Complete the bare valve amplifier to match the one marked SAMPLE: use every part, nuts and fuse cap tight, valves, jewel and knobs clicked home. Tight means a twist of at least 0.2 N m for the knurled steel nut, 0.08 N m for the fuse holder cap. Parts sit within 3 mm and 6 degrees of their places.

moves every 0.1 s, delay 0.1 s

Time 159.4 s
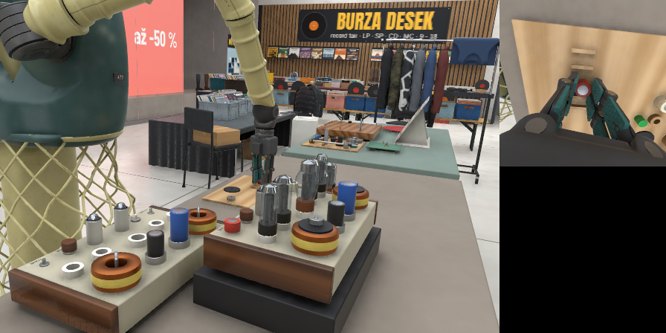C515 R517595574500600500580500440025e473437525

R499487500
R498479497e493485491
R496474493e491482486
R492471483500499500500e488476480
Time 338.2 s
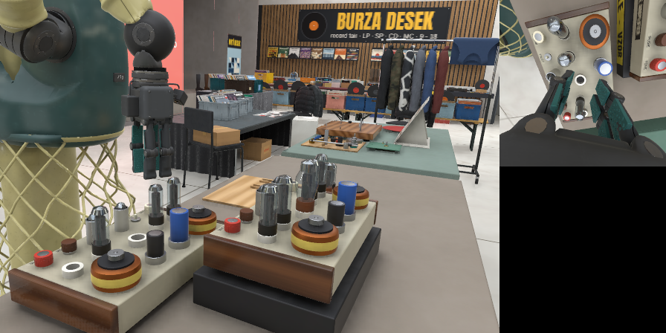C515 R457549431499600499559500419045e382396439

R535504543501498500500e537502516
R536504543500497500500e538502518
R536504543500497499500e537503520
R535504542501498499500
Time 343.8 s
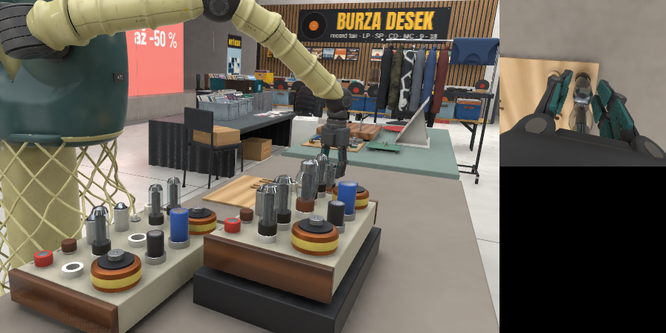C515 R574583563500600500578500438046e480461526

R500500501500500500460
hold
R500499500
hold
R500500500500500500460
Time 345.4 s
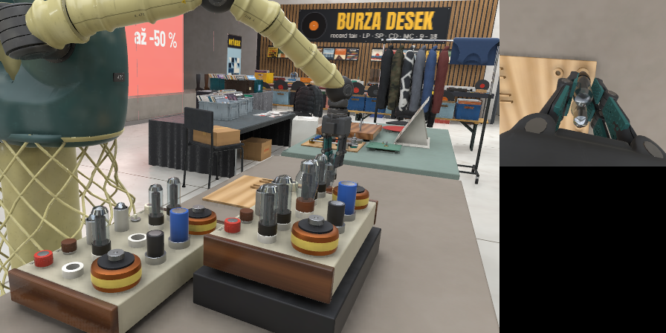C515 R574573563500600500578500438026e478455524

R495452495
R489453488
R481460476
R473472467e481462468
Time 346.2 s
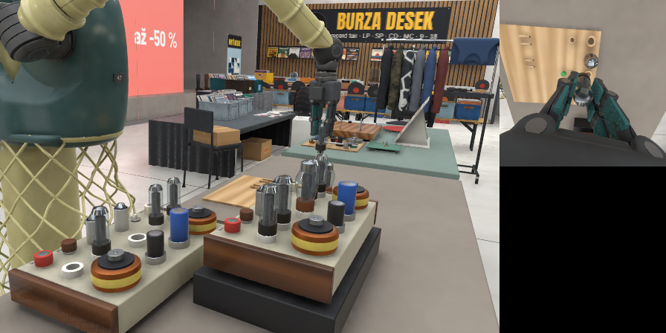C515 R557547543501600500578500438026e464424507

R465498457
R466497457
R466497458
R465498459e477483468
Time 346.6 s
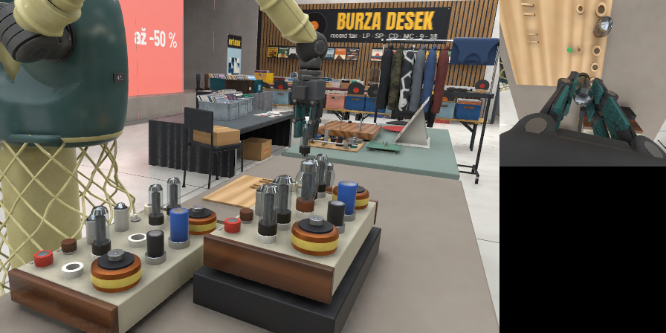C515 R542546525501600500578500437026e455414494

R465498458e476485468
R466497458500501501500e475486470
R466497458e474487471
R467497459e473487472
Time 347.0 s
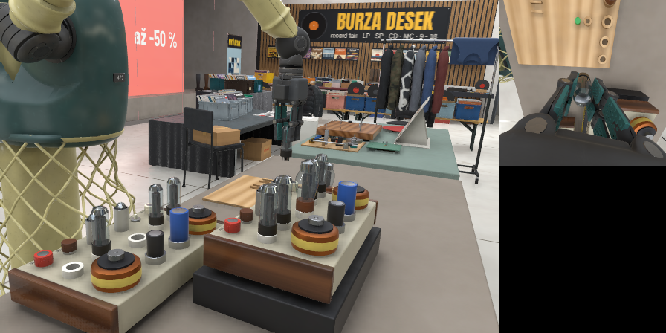C515 R526545508500600501577500437026e443407481

R466497458e472488472
R466497458e471489472
R466496458e469490472
R466496458499501500500e468491473
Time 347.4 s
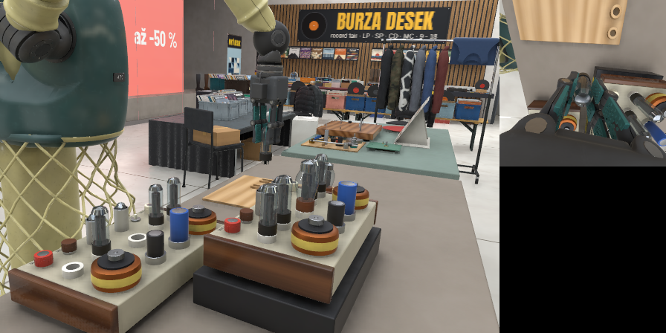C515 R511544490500600501577500437026e431402469

R465497458
R465497459
R466496459500501501500
R467496458
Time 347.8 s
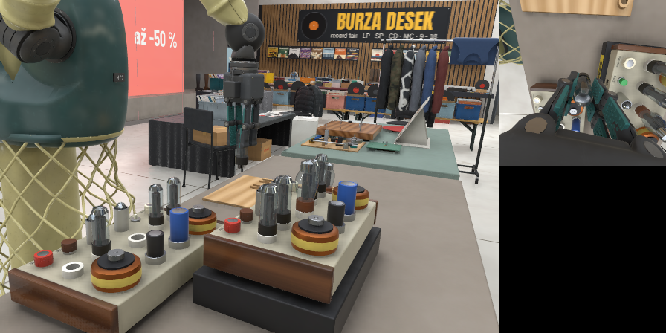C515 R496543473501600500577500436026e416398457

R467497457
R466497458e463499476
R466497459e462500476
R465497458e461501478
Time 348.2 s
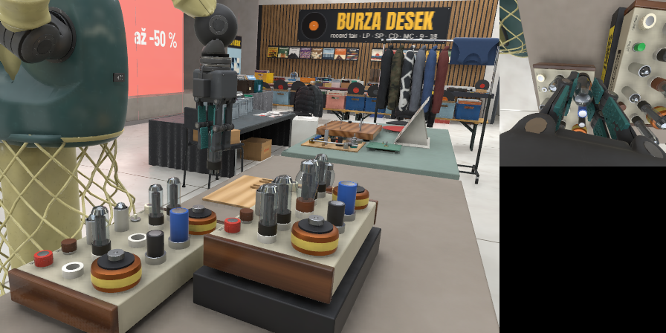C515 R481541455500600501576500435026e400397446

R465497458499501501500e461501480
R465496458
R466496458
R467497458
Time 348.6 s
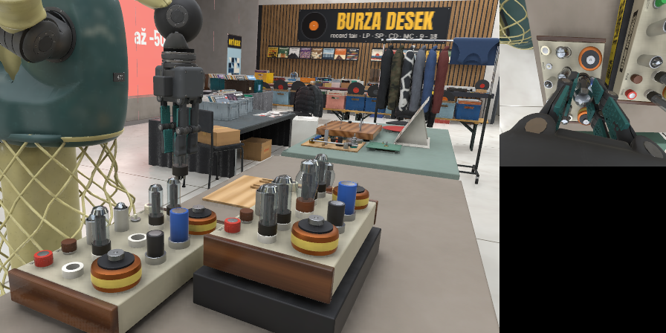C515 R465540437500600501576500435026e381398437

R467496458e460506486
R466495458e459507487
R466496458499501500500e461506489
R467497457e466504493
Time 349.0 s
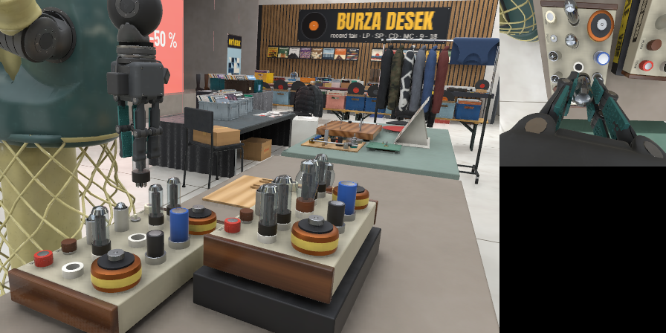C515 R450539419500600501576500435026e363401431

R467499458e481495503
R468502459e499486512
R473511464499501501500e516486514
R478521471e526493509
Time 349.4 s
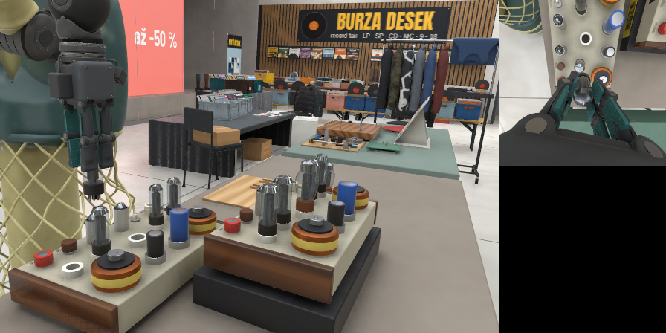C515 R436540402501600501575500434026e353400431

R486529482e525503500
R493533490e520511492
R497532496
R498528500
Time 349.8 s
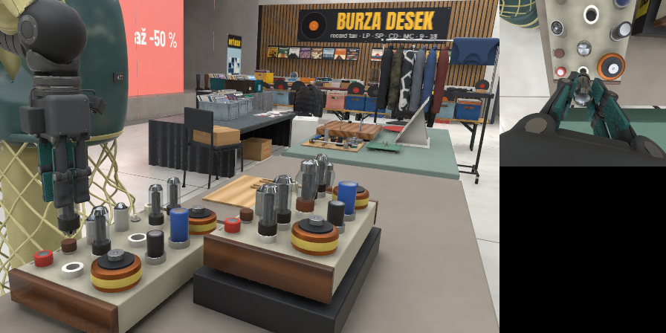C515 R430553395500600500575501434026e363401431

R499522502
R500517502
R500512501
R500508500
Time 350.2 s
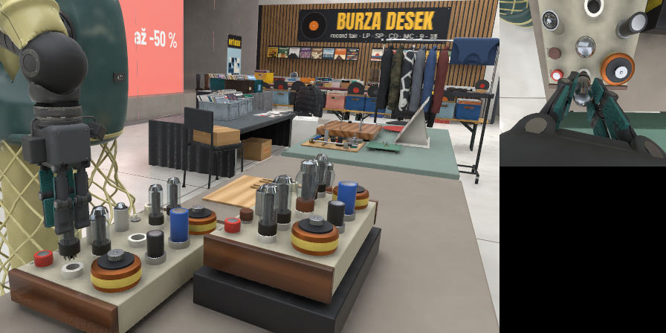C515 R430562395500600500575500434026e368406427

R500504501
hold
R500499501
hold
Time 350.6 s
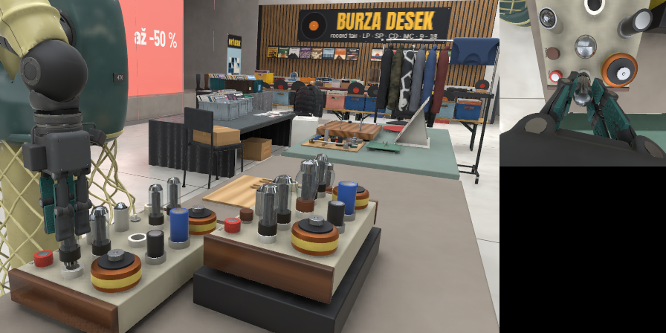C515 R430564395500600500575500434026e369407426

hold
R501502501
R502504502
R502505502
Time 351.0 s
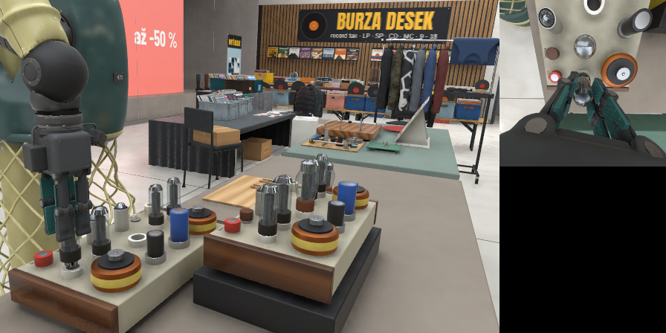C515 R430565395500600500575500434026e370408426

R502504501
hold
hold
R500500501
hold
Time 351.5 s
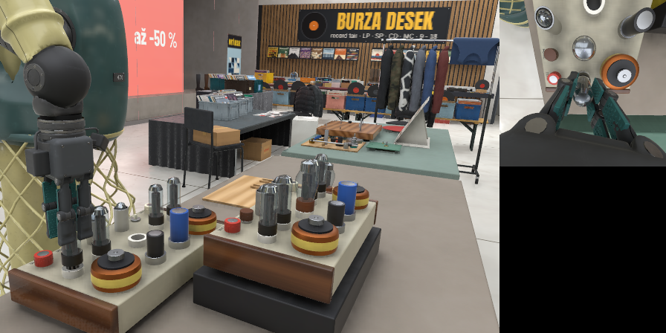C515 R431566395500600500575500434026e371409426

R500502500
R500504500
R500507500
R500509500
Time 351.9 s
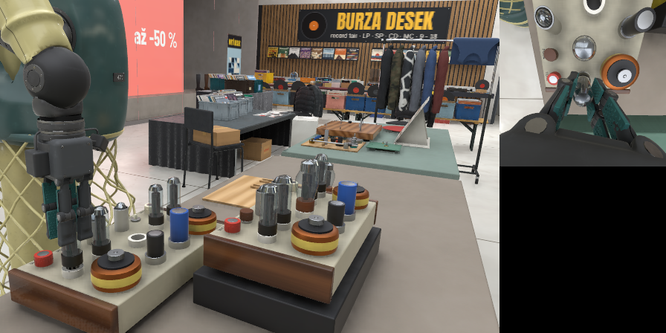C515 R431567395500600500575500434026e371409425

R500510500
R500512500
R500510500
hold
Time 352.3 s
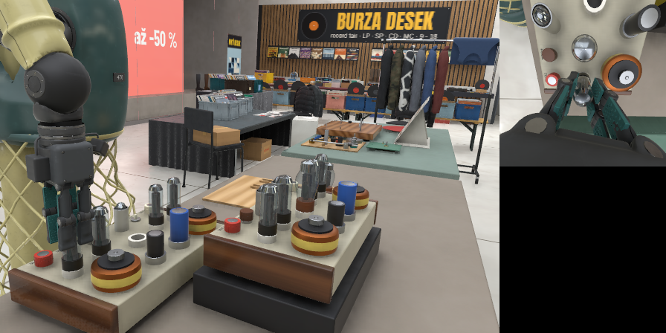C515 R431568395500600500575500434026e373410425

R500507500
R500503500
R500500500
R500498500
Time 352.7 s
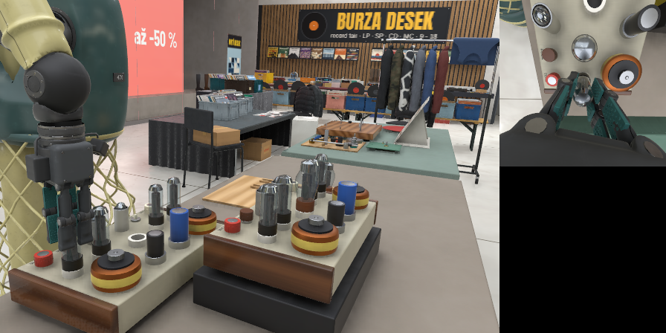C515 R431568395500600500575500434026e372410425

hold
hold
R501498500500500500515
hold
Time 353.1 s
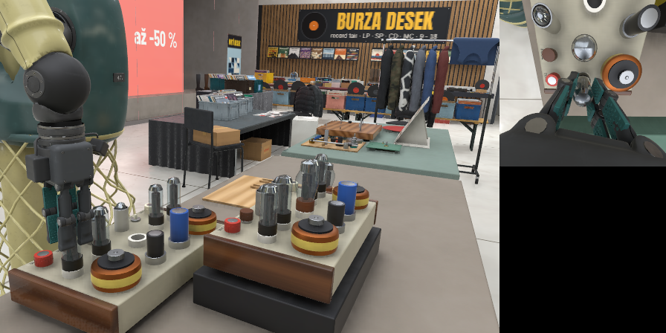C515 R431568395500600500575500434026e372410425

hold
hold
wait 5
R499499502
hold
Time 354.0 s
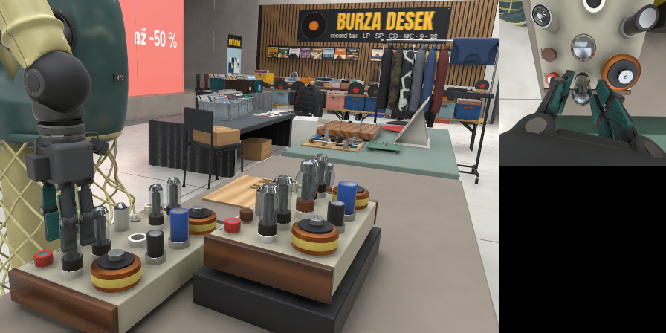C515 R431568395500600500575500434041e372410425

R500499501
hold
hold
R500494501
R500486501
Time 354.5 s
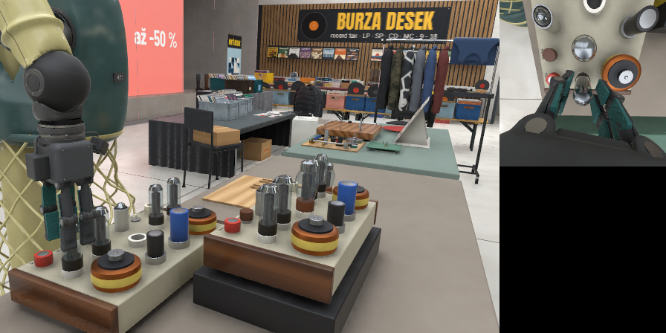C515 R431568395500600500575500434041e372410425

R500477501
R502471503
R507467509
R514466517500500500505
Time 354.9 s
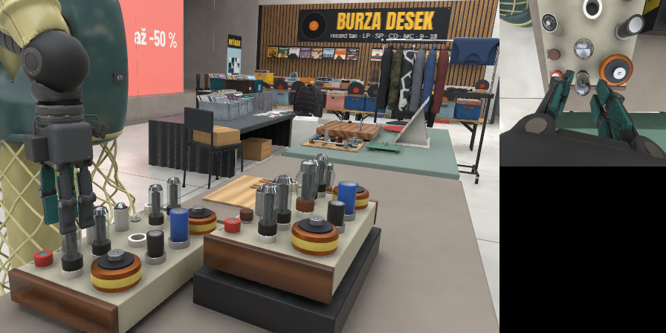C515 R431559395500600500575500434041e368405428

R523473529e508482518
R531483538500501500503e522486518
R535494542e532490518
R536501542e537494517
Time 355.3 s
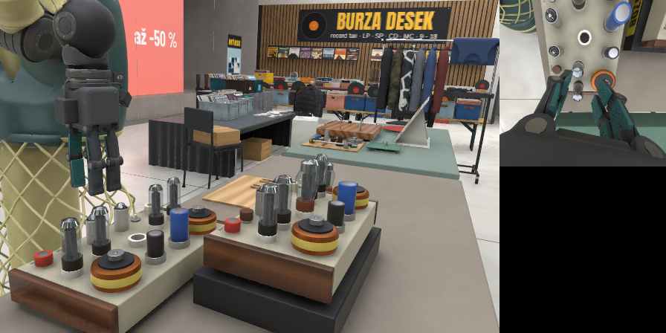C515 R440548406500600500574500433046e372396436

R536503542e537497517
R535503542500501500504e536498518
R535502543e536498519
R535502543500501499505e535498520
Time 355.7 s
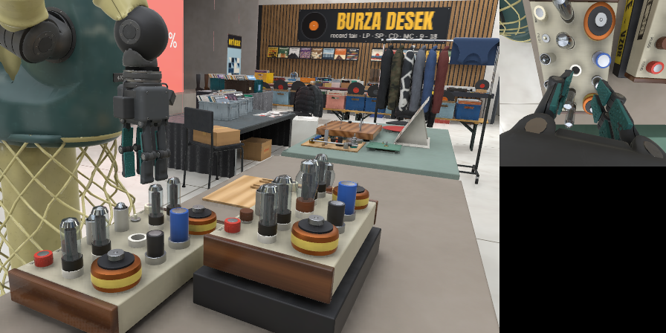C515 R456549424499600500574500432044e388394444

R536502543e535500521
R536502543e535501522
R536502542501500500500e534502523
R536502543501501500503e533504523
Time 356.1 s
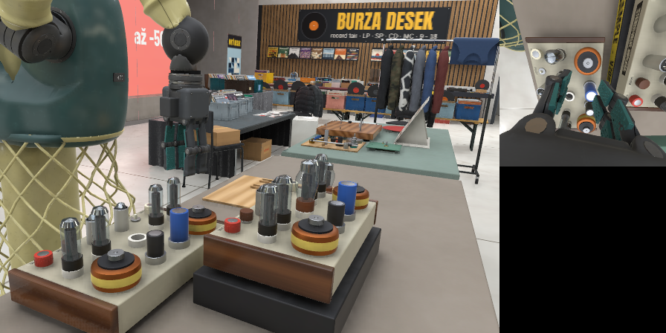C515 R472550442500600499573500432049e405393454

R536503543e531505524
R536502543e530505525
R536502543e530505525
R536502543501501499504
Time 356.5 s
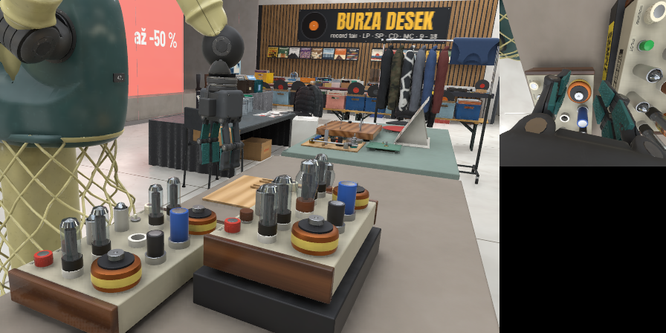C515 R488551460499600500572500431052e419395465

R536503542
R535504543
R536503543
R536502542500501499503
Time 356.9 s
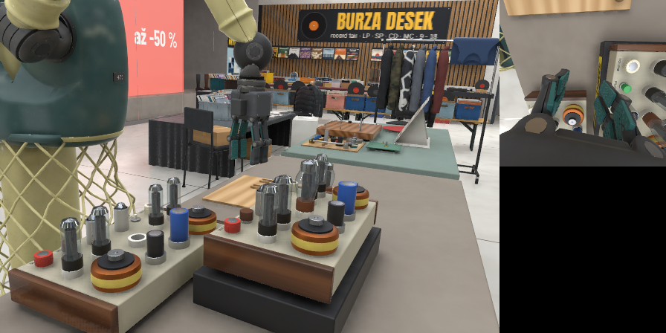C515 R504552478499600500572501430056e433398476

R536502542
R535502541
R535503542
R536503542500501500500
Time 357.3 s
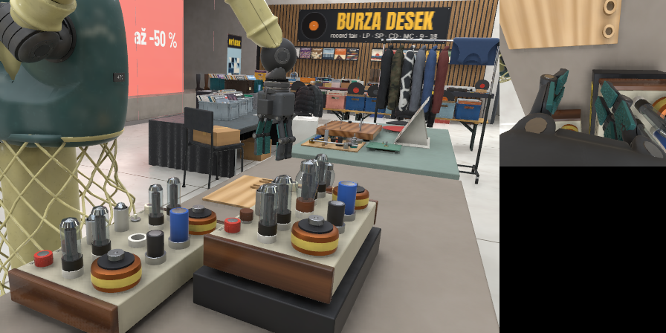C515 R520554496500600500571500430059e444403489

R536503542
R536503542500500499504
R535503542
R535503543501501499500
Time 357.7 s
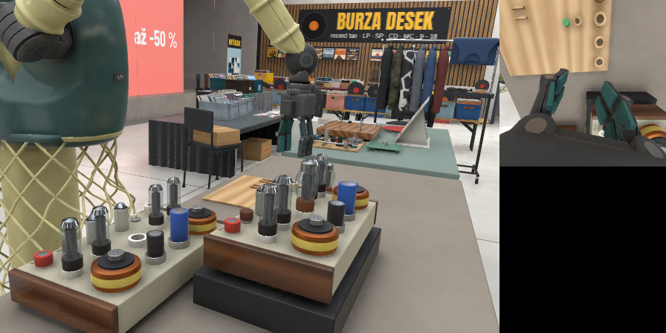C515 R536555513499600500570500429060e454410501

R534503543500501500497
R533504542500501500500
R533504541
R533505539
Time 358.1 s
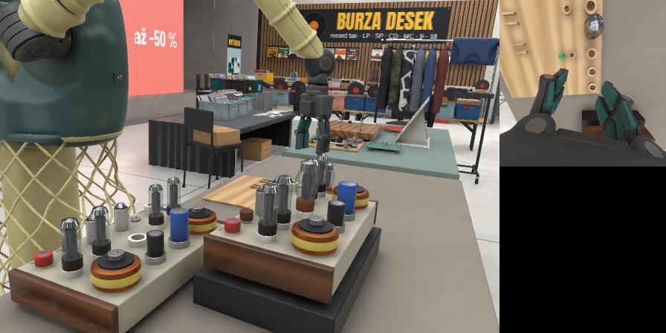C515 R551556531499600500570501428060e463420514

R528509533
R523512527
R517515520
R512516514500501499500
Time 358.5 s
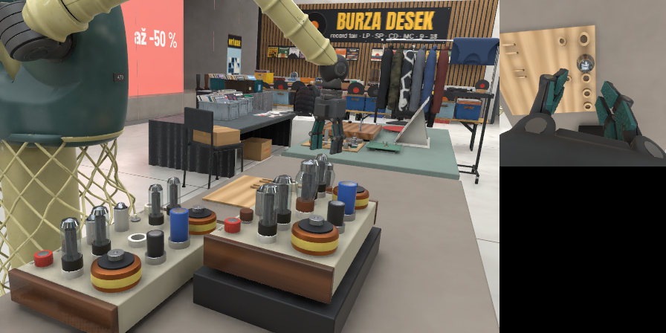C515 R564560546499600500569501428060e470431524

R506515508
R502510504
R501505501
hold
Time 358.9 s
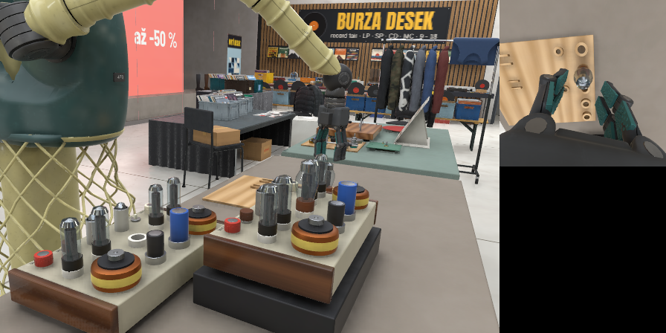C515 R567566550499600500569500427060e473438527

hold
hold
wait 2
R500500499
hold
